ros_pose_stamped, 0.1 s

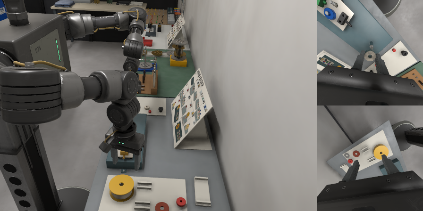R 485 -300 1113, 0 0 -100, -97 24 0, 66. L 415 219 1019, 0 0 -100, -55 84 0, 32. Camera 613 -855 1705, -5 84 -54, 100 8 4
right_pose: {position: {x: 0.4854, y: -0.3005, z: 1.1129}, orientation: {x: 0.615, y: -0.789, z: 0.000, w: 0.001}}
right_gripper: {position: 0.0663}
left_pose: {position: {x: 0.4149, y: 0.2190, z: 1.0191}, orientation: {x: -0.286, y: 0.958, z: -0.001, w: 0.001}}
left_gripper: {position: 0.0316}

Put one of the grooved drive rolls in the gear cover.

right_pose: {position: {x: 0.4852, y: -0.3009, z: 1.1128}, orientation: {x: 0.614, y: -0.789, z: 0.000, w: 0.001}}
left_pose: {position: {x: 0.4117, y: 0.1668, z: 1.0199}, orientation: {x: -0.284, y: 0.959, z: -0.001, w: 0.001}}
left_gripper: {position: 0.0267}
